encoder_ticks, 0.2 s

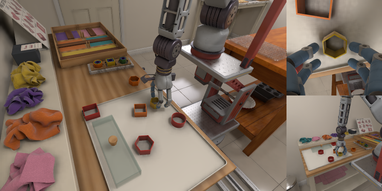R joints -18 37 135 1 8 121, 591 120 880, 0 0 -100, -23 -97 0, 56, tips 18 -36 146, 18 36 146, -18 36 146, -18 -37 146. Torso joints 504. Base. Camera 914 527 1359, -37 -65 -67, -88 47 4
1840,2470,3581,2054,2140,3423,56,18,-36,146,18,36,146,-18,36,146,-18,-37,146,504,0,0,2048

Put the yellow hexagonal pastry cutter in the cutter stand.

1840,2483,3580,2056,2127,3421,52,18,-33,146,18,32,146,-18,32,146,-18,-34,146,504,0,0,2048
